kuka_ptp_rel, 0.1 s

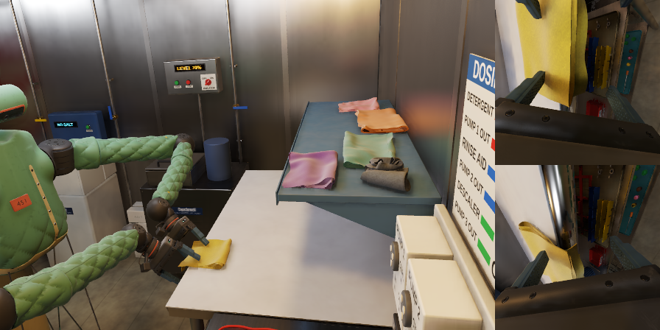R joints 83 36 -102 124 -154 70 -4, 717 13 876, 71 24 -66, -62 -21 -75, 105. L joints 80 51 -99 130 24 -68 -7, 709 125 876, 74 -16 -65, -64 14 -76, 105. Torso joints 627. Base. Camera 1285 -1011 1646, -29 89 -34, 96 28 -8

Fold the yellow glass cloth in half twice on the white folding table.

R: PTP_REL {A1 -0.10, A2 -0.07, A3 -0.02, A4 -0.06, A5 -0.11, A6 0.02, A7 0.04}
L: PTP_REL {A1 -0.07, A2 0.01, A3 -0.01, A4 -0.06, A5 -0.07, A6 0.07, A7 0.00}
L: GRIP(110.0)
